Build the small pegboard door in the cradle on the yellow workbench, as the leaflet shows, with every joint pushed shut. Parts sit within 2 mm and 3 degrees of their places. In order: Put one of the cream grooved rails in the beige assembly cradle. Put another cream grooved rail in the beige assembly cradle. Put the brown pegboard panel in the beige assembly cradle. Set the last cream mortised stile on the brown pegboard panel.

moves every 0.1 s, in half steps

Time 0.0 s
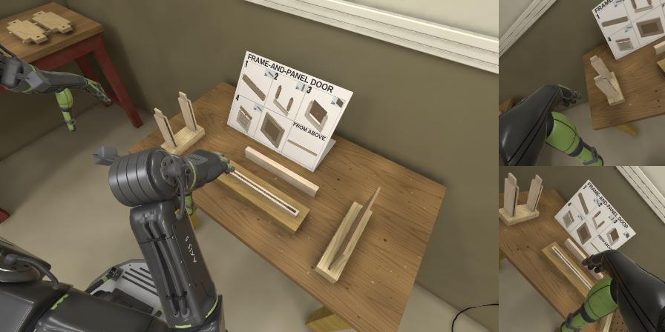C554 R478615318500600500539500592096t515488623i521606624m504606625r487607622l472604602e484619243 L398609373500600500461500408096t515512623i521394624m504394625r487393622l472396602e318573380

R497498498 L497498498
B501498499
B504492496
R500498500 B508483493
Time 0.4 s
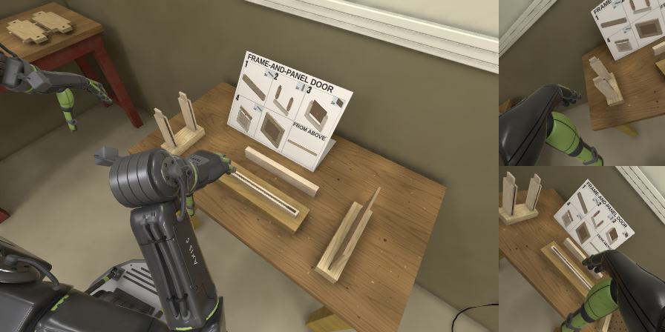C554 R479615317500600500540500592096t515488623i521606624m504606625r487607622l472604602e485619243 L400609373500600500460500408096t515512623i521394624m504394625r487393622l472396602e320573381

R504500500 B511474489
B515466485
B518459482
B520454480
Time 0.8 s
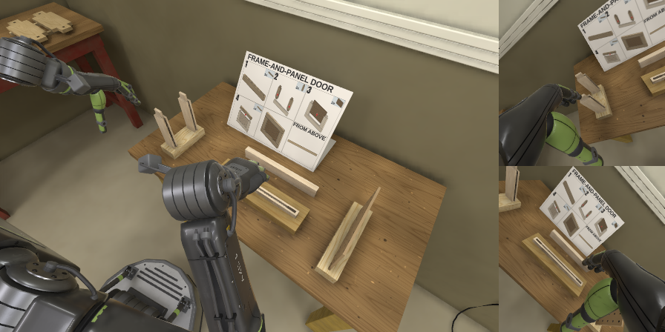C554 R499615312500600500544500590096t515488623i521606624m504606625r487607622l472604602e499619238 L422609371500600500456500410096t515512623i521394624m504394625r487393622l472396602e340573382

B522449478
B524445476
L498498499 B525442475
B525441475
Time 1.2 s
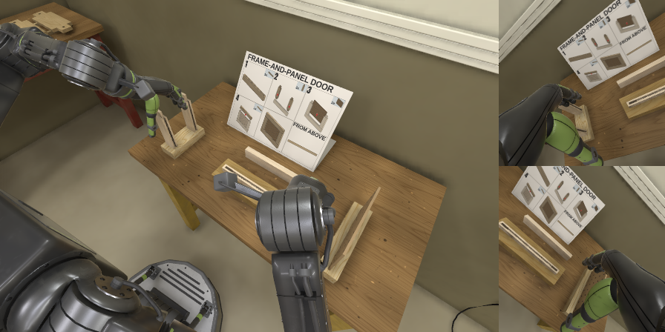C554 R528615301500600500550500586096t515488623i521606624m504606625r487607622l472604602e522619227 L455609365500600500450500414096t515512623i521394624m504394625r487393622l472396602e373573383

B525441475
B524443475
B523445476
B522449478
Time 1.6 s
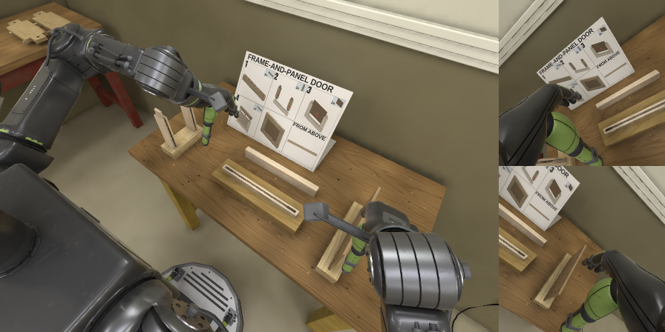C554 R556615287500600500557500582096t515488623i521606624m504606625r487607622l472604602e545619215 L489609357500600500444500417096t515512623i521394624m504394625r487393622l472396602e408573381

B520455480
B518461483
B515467486
B511475489
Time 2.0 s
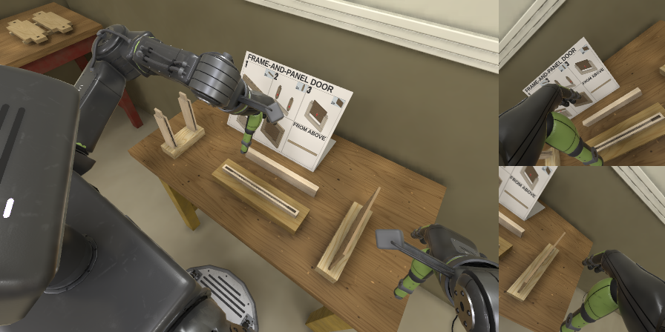C554 R574615278499600500561500580096t515488623i521606624m504606625r487607622l472604602e561618205 L510609351500600500440500420096t515512623i521394624m504394625r487393622l472396602e432573378

B507484493
B503492496
hold
hold
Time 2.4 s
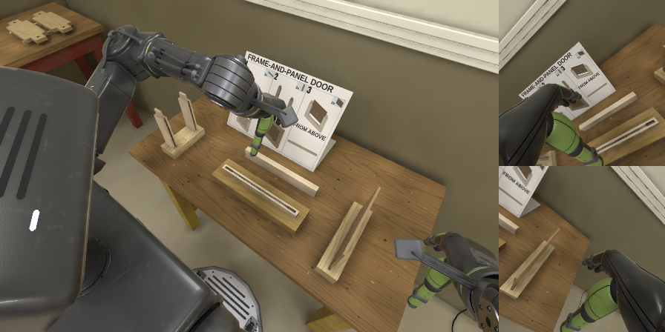C554 R577615276500600500561500579096t515488623i521606624m504606625r487607622l472604602e565618202 L514609349500600500439500421096t515512623i521394624m504394625r487393622l472396602e438573377

hold
hold
hold
hold
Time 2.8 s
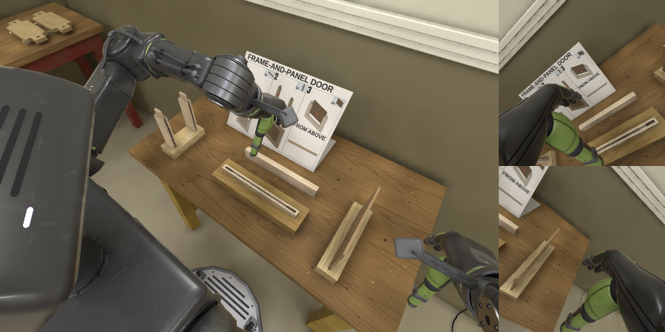C554 R578615276500600500561500579096t515488623i521606624m504606625r487607622l472604602e564619202 L514609349500600500439500421096t515512623i521394624m504394625r487393622l472396602e439573377

hold
hold
E504501
L498498499 E524504
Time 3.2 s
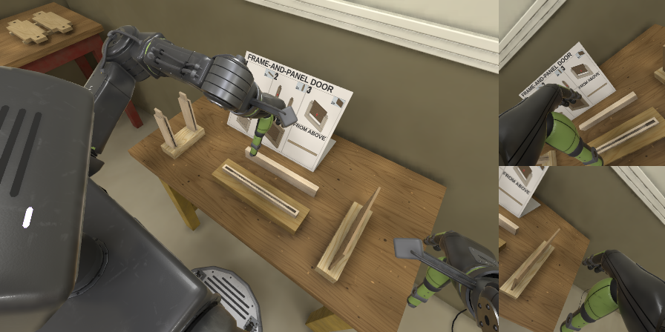C554 R577615276500600500561500579096t515488623i521606624m504606625r487607622l472604602e564619202 L514609349500600500439500421096t515512623i521394624m504394625r487393622l472396602e439573377

E555508
R498498499 E586513
E605516
E606516
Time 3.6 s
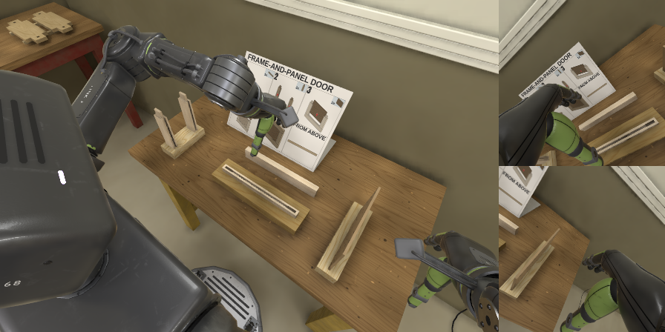C554 R577615276500600500561500579096t515488623i521606624m504606625r487607622l472604602e564619202 L514609349500600500439500421096t515512623i521394624m504394625r487393622l472396602e439573377

E587513
E554508
hold
hold
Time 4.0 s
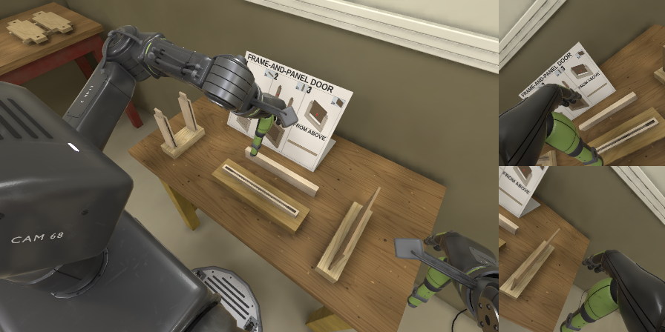C554 R577615276500600500561500579096t515488623i521606624m504606625r487607622l472604602e564619202 L514609349500600500439500421096t515512623i521394624m504394625r487393622l472396602e439573377

hold
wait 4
Lr500503501
Li501500500m501500500r500525500l501510505
Li502500500m502500500r501555484l504540505
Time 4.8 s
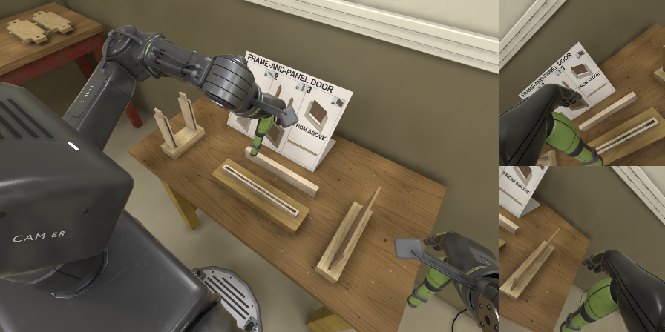C554 R577615276500600500561500579096t515488623i521606624m504606625r487607622l472604602e564619202 L514609349500600500439500421096t515512623i521394624m504394625r487400623l472397603e439573377

Lr502559458l507562484
Li502500500r502539446l506553457
Lr502514465l503525456
Ll500503472
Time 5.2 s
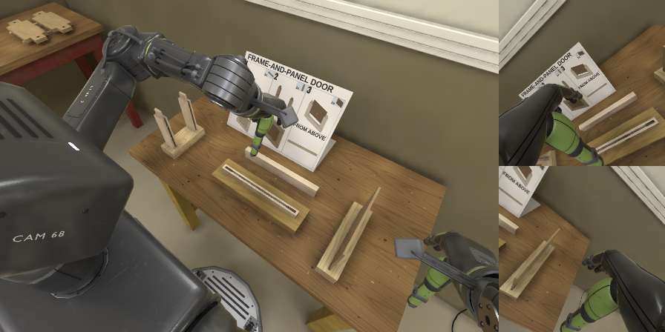C554 R577615276500600500561500579096t515488623i521606624m504606625r487607622l472604602e564619202 L514609349500600500439500421096t515512623i524395624m506394625r490460571l479462570e439573377

Lr500500498l500500493
Lr500499496l500499496
Rr500498500
Ri501500500m501500500r500475500l501490505 Lr500500498l501500498
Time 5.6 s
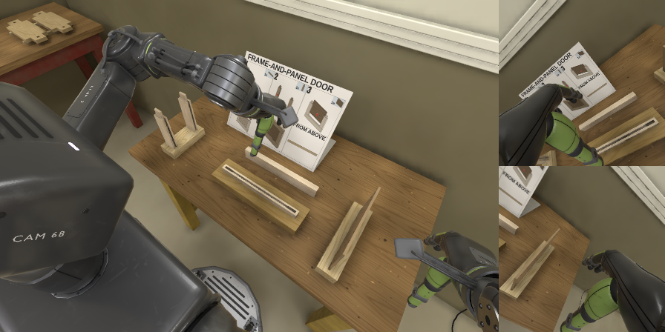C554 R577615276500600500561500579096t515488623i521606624m504606625r487606622l472604602e564619202 L514609349500600500439500421096t515512623i524395624m506394625r490460567l478461560e439573377

Ri502500500m502500500r501445484l504460505 Lr500500499l501500499
Rr502440459l507438484
Ri502500500r502461446l506447457
Rr502486464l503475456
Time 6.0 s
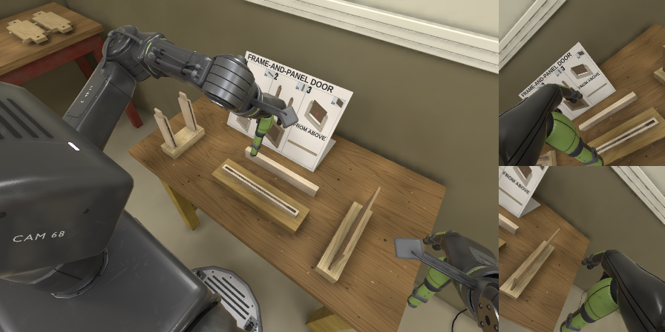C554 R577615276500600500561500579096t515488623i523605624m506606625r489541584l478542589e564619202 L514609349500600500439500421096t515512623i524395624m506394625r490460567l479461559e439573377

Rr501498487l500497472
Rr500500498l500501493
R497498502500496500500t500504501i500493501m500495500r500501496l500501496 L490498503t500495501i500505501m500505500
R497500515500480500500e497482487 L466498522502500503500
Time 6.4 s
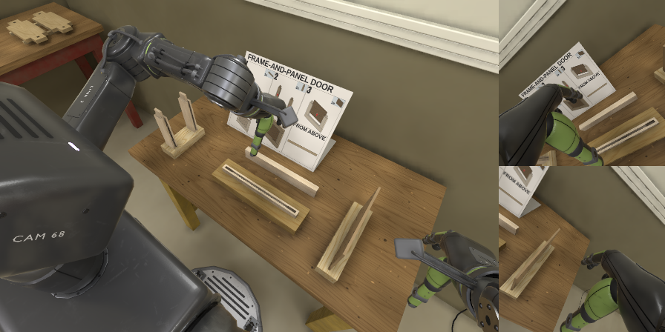C554 R577615276500600500560500580096t515488623i524604625m506605625r490540569l478539562e564619202 L514609349500600500439500421096t515511623i524396625m506395625r490460567l479461559e438573377

R496502531500464500500t500511501i500487501m500489500e499470483 L440498540505500506500t500492501i500507501m500511500
R494502541500452500500t500514501i500488500m500488500 L421498552506500508500t500493500i500505500m500505500e425500521
R490504546502446499500t500512500i500489500m500488500 L413498558506500508500t500488500i500511500m500510500e407486515
R491506547502444499500t500511500i500490500m500488500 L414498555507500509500t500488500i500511500m500512500e406488510
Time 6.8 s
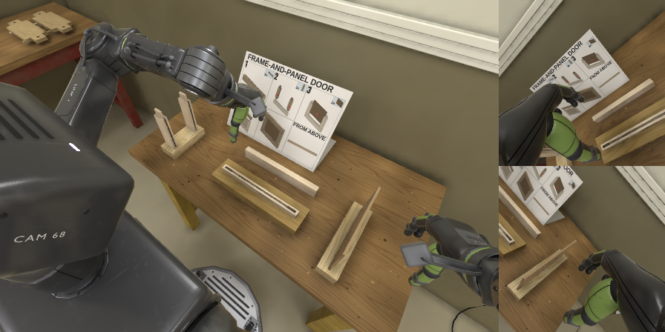C554 R577617284500600499531501595072t515503625i524588626m506591625r490540566l478539560e565611199 L499609360495600504439500421081t515501624i524405626m506404625r490460567l479461559e422572381

R492510545502446499500t500511500i500489500m500488500e517488525 L414498552507500509500t500487500i500511500m500512500e412502508
R493514546503446500500t500512500i500489500m500488500e525536561 L414502552507500509500t500487500i500511500m500512500e414514507
R490520551501444502500t500510500i500490500m500488500 L414506555507500509500t500495500i500501500m500501500e410520502
R490526551500444500500t500509500i500494500m501495500 L414512555507500509500t501484499i499507500m500507499r500500497l500500498e408526496
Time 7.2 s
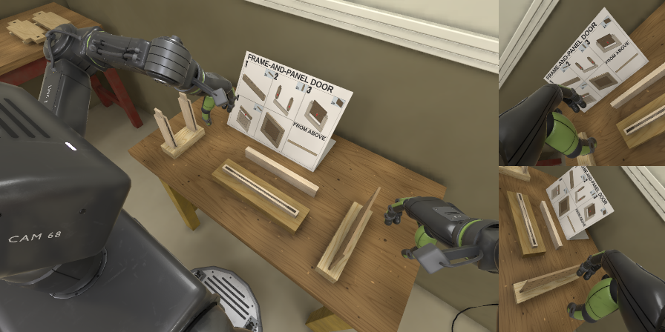C554 R575620294499600500490500600045t515516625i524575626m506577625r490540566l478539560e570614210 L480610372488599510439500421053t515486624i524418626m506418625r490460567l479461559e402574382

R489530547502444499500t500503500m501495500 L414516555507500509500t500499500i500502500m500502500r500500499l500500501e409530490
R489532544502442499500t500503500m500498500 L412516554507500509500t501486498i499510499m500510498r500500498l500500499e409532485
R490536546500444500500t500502499i500498499 L414518552507500509500t499504500i500502499m501502500r500500501l500500501e411534481
R493540546499444498500t500508498i499495499m500495499r500500498l501500498 L417526553507500509500i500501500e415536476
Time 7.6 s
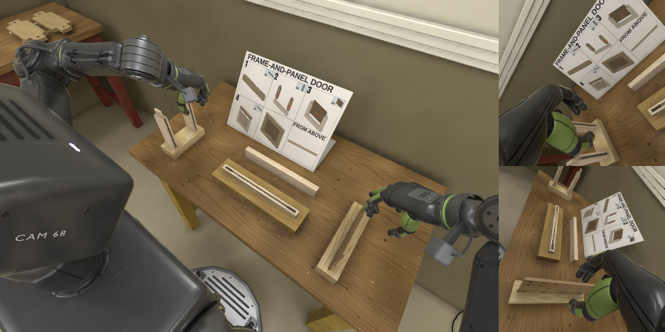C554 R573628304499600500450500586037t515521625i524572625m506572625r490540566l478539560e572622227 L461614384481597515438500421036t516476623i523425625m506425624r490460565l479461559e383581379

R496542544500446497500t500501500i499500500m500499500r500500499l501500500 L419530556507500509500t499507501
R497536538502454499500i500502500m500501500r500500501e503506556 L419530559507500509500
R497526528500464500500r500500501e505494539 L418530557507500509500
R497512512500480500500i501501500e503492520 L415532554506500508500
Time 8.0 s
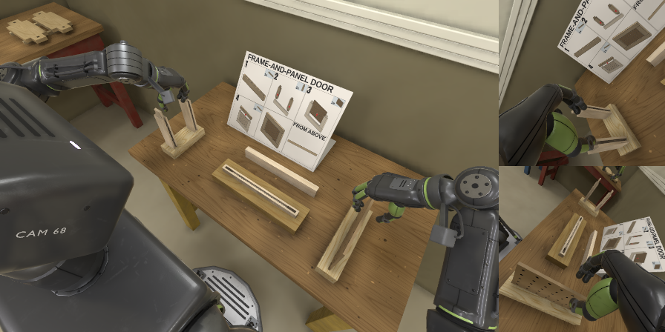C554 R573636313500600499423500564035t515522624i523572625m506572625r490540566l479539560e573624239 L443621397475595520438500421045t515483624i523423625m507423625r490460566l479461559e365590371

L416532548508500507500
R499498498 L430530537508500507500
L450526527505500506500
L474514515
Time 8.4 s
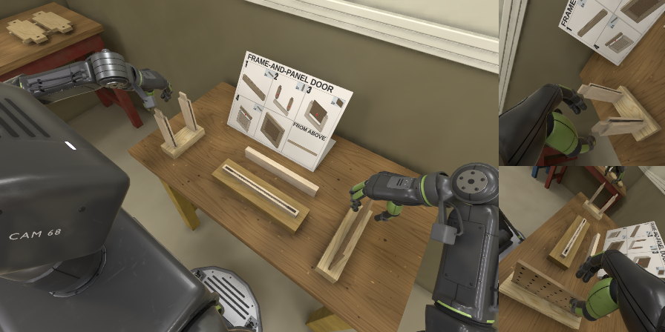C554 R572636313500600500421500562036t515522624i524572625m506572625r490540566l479539560e573623240 L428628406470592524438500421045t515483624i523423625m507423625r490460566l479461559e353595361

hold
hold
L500496497
hold
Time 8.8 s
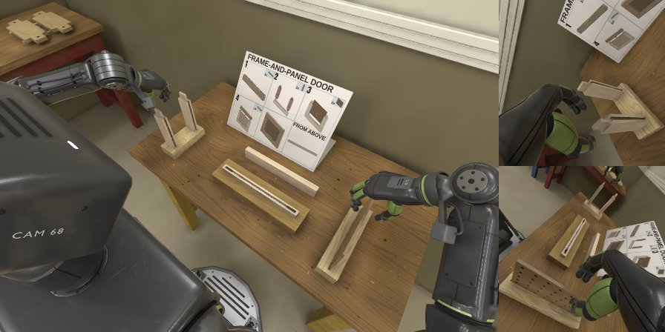C554 R573637314500600500422500562036t515522624i524572625m506572625r490540566l479539560e573623240 L427628407470592524438500421045t515483624i523423625m507423625r490460566l479461559e353596361

hold
R499498496
L499496496
hold
hold
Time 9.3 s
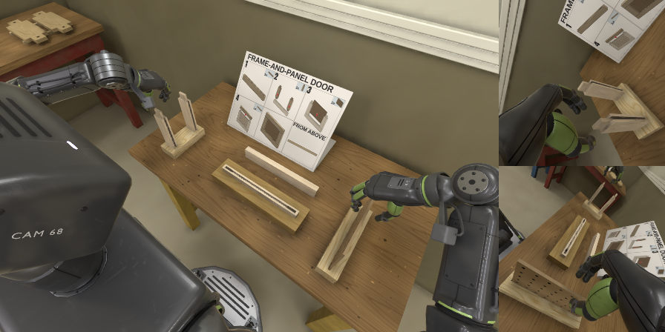C554 R573636313500600500422500562036t515522624i524572625m506572625r490540566l479539560e573623240 L427628406470592524438500421045t515483624i523423625m507423625r490460566l479461559e353596360

hold
L499518496t500499500i500501500m500501500
L501542494i501500500m500499500
L502558496t500494500i500502500m500502500
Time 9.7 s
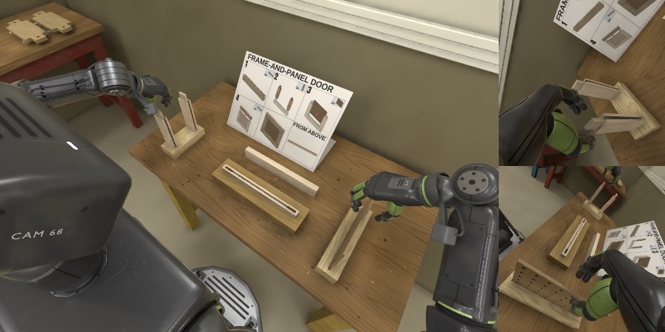C554 R573636313500600500422500562036t515522624i524572625m506572625r490540566l479539560e573623240 L427634406470592524438500421044t515483624i524423625m507423625r490460566l479461559e352596360

L502562499t500495500i500505500m500504500
L500552500t500495500
L499536498i500505500m500504500
L498518497t500497500i500501500m500501500
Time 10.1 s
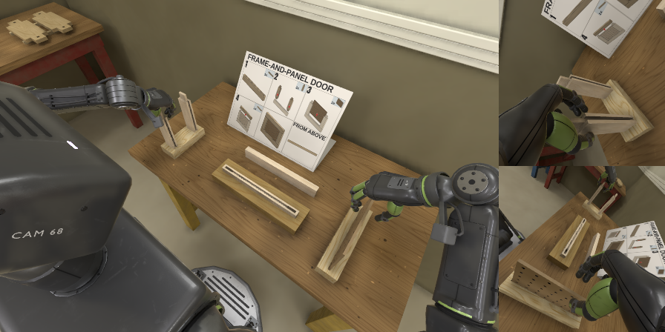C554 R573636313500600500422500562036t515522624i524572625m506572625r490540566l479539560e573623240 L427645406470592524438500421034t515477624i524429625m507428625r490460566l479461559e352597360

Lt501492498i500504499m499503499r500500498l500500499
Lt500498499i500502499m500501500r500500501l501500500
Lt500494499i500504500m500503500r500500499l500500499
Lt500492498i500505499m500505499r500500497l501500497
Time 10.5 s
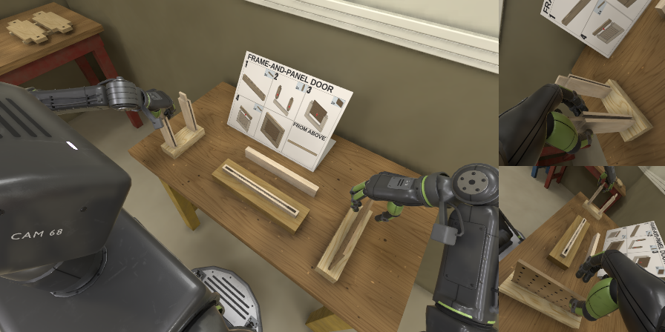C554 R573636313500600500422500562036t515522624i524572625m506572625r490540566l479539560e573623240 L427645406470592524438500421025t515472623i524432625m506430625r490460565l479461559e352598359

Lt501488497i499507499m500506498r500500497
Lt501489498i499507499m500506499r500500497
Lr500500497l500500498
L499496498i500506498m500504499l500500498
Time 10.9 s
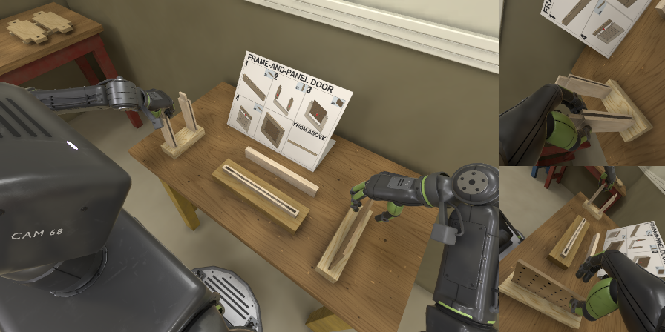C554 R573636313500600500422500562036t515522624i524572625m506572625r490540566l479539560e573623240 L427645406470592524438500421016t516466623i523435625m507434624r490460561l479461555e352598359

Lt501491497i500508498m499506498r500500497l500499498
Lt501490497m499506499r500499497l500499498
Ll500499498
Lt501489497m500505499r500499498l500499498
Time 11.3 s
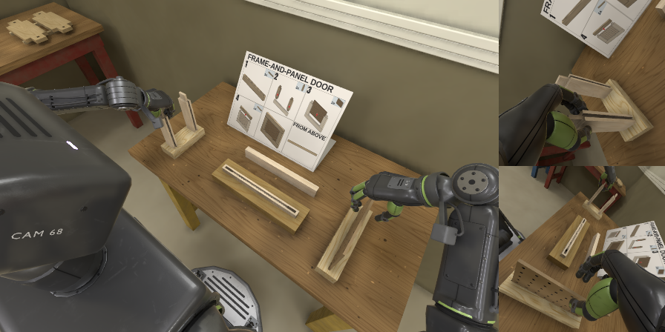C554 R573636313500600500422500562036t515522624i524572625m506572625r490540566l479539560e573623240 L427645406470592524438500421015t515467623i524437625m506436624r490459558l478459552e352598359

Lt501488496
L499494498
L499472498i499507498m500505498r499499499l500499499
L503446498500504500500
L514426486500514500500
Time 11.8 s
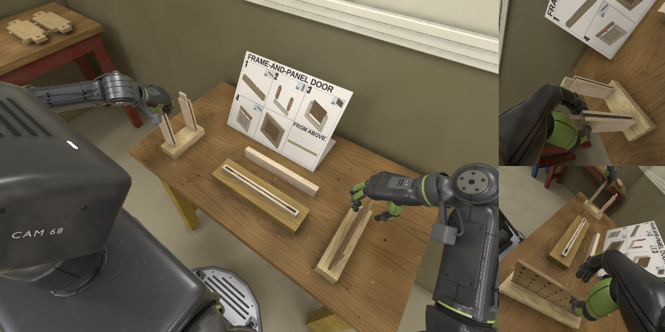C554 R573636313500600500422500562036t515522624i524572625m506572625r490540566l479539560e573623240 L427639406470592524437500422015t516467623i524437625m506436624r490458556l478458551e352597359

L529422475500526500500r500498499
L544446463502542499500
L557476453500552500500
L563490451500556500500
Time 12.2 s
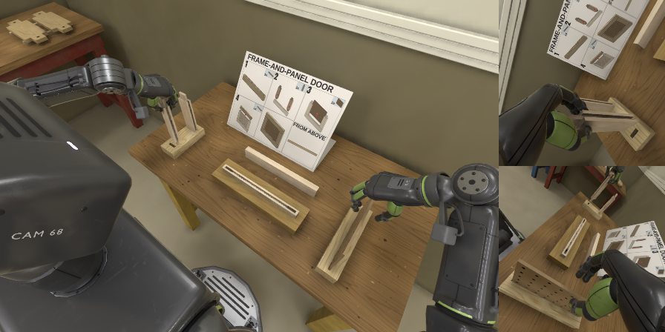C554 R573636313500600500422500562036t515522624i524572625m506572625r490540566l479539560e573623240 L437628399478592532418500443015t516467623i524437625m506436624r490457556l478458551e353596361

L564492452500558500500
L564492449502558499500
L563494448500558497500
L563492448499558498500e523486520
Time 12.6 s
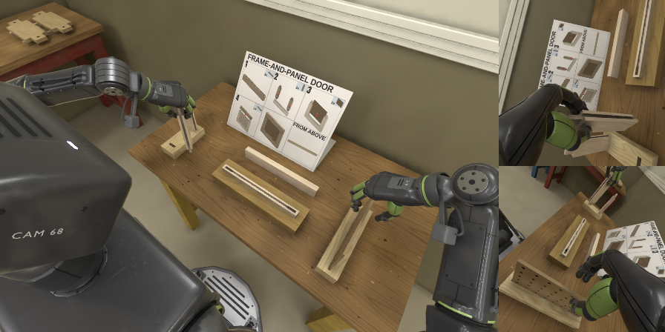C554 R573637313500600500422500562036t515522624i524572625m506572625r490540566l479539560e573623240 L452627389494592539401500483015t516467623i524437625m506436624r490457556l478458551e356595364

L563492451500558500500e530482525
L563492453500558500500
L563494453499558498500
L563494453499558498500
